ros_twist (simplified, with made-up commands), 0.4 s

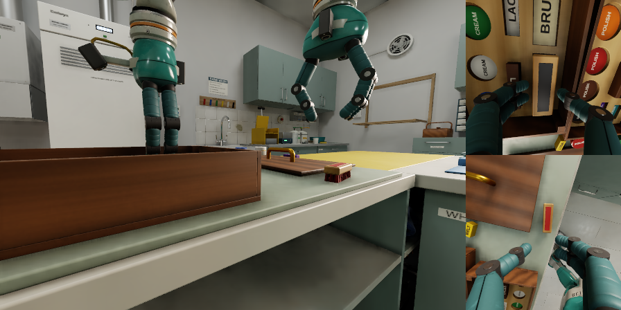R 455 -211 986, 0 0 -100, -77 -64 0, 37, tips 0 -28 146, 12 26 146, -12 26 146. L 478 67 926, 14 5 -99, 91 40 15, 44, tips 0 31 146, 12 -30 146, -12 -30 147. Base. Camera 182 -13 940, 99 -14 -9, -14 -99 0

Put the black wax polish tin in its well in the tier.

right_twist: {linear: {x: 0.000, y: 0.000, z: 0.000}, angular: {x: 0.00, y: 0.00, z: 0.00}}
right_gripper: {position: 0.036}
right_thumb: {thumb_x: 0.000, thumb_y: 0.000, thumb_z: 0.000}
right_index: {index_x: 0.000, index_y: 0.000, index_z: 0.000}
right_middle: {middle_x: 0.000, middle_y: 0.000, middle_z: 0.000}
left_twist: {linear: {x: 0.012, y: 0.041, z: 0.093}, angular: {x: 0.02, y: 0.02, z: -0.25}}
left_gripper: {position: 0.065}
left_thumb: {thumb_x: 0.000, thumb_y: 0.027, thumb_z: 0.000}
left_index: {index_x: 0.000, index_y: -0.027, index_z: 0.000}
left_middle: {middle_x: 0.000, middle_y: -0.027, middle_z: 0.000}
cmd_vel: {linear: {x: 0.000, y: 0.000}, angular: {z: 0.000}}
